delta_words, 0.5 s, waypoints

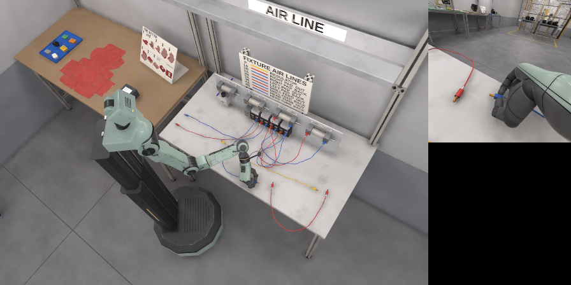R -28 1911 794, 40 90 -18, -41 -1 -91, 1, tips 23 40 128, 25 67 130, 8 53 77, -13 51 69. Base. Camera 1925, -13 86 50, 99 15 0

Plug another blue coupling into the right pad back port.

R right 1 up 8 close 1t501504498i501496498m500501499r500501499 B500500500
